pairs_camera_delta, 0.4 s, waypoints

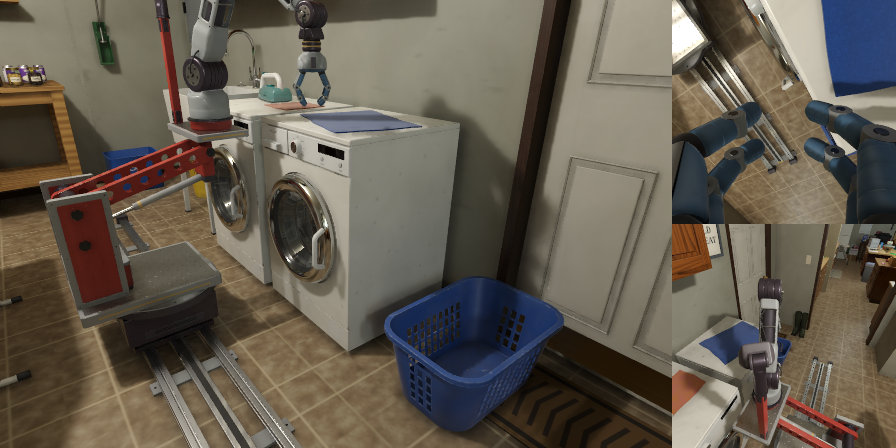R -78 -403 1364, -1 92 40, 99 -4 14, 36, tips 18 -26 147, 18 26 146, -18 26 146, -18 -26 146. Base. Camera 1122, 0 -92 -39

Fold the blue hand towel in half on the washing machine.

position x=+53 y=+12 z=+27 rotation rx=+0.7 ry=-45.3 rz=-19.7 grip=-1 thumb thumb_x=+0 thumb_y=+0 thumb_z=+0 index index_x=+0 index_y=+0 index_z=+0 middle middle_x=+0 middle_y=+0 middle_z=+0 ring ring_x=+0 ring_y=+0 ring_z=+0
